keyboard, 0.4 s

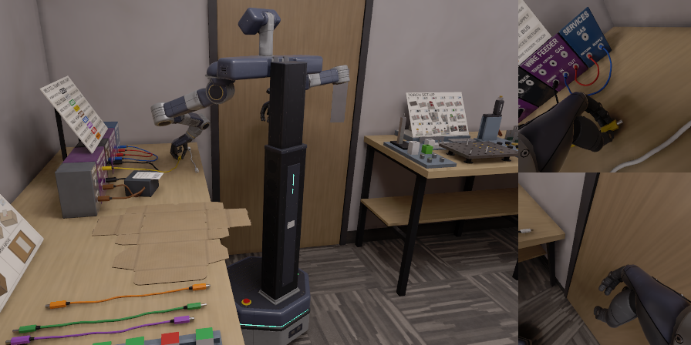R 50 495 2239, -17 98 -12, -59 0 81, 29, tips 15 25 125, 23 69 126, 7 68 125, -10 40 66, -21 40 59. L -419 651 1979, -8 99 6, 98 7 16, 11, tips 15 -31 125, 23 -56 125, 6 -57 125, -9 -40 58, -21 -40 52. Base. Camera 667, 1 35 94, 100 -2 0

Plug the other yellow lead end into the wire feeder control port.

R> a1 x1 L> a4 r36 s11 q5 l2 x11 ring -1 -1 0 little 0 -1 -1
